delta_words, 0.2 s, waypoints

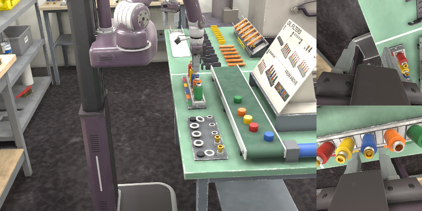R 156 689 1653, -1 100 0, 3 0 -100, 40. L 50 574 1998, 0 100 1, 86 0 -51, 57. Base. Camera 1683, -2 47 88, 100 4 0

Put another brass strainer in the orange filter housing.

R up 20 near 20 L right 0 B500500500
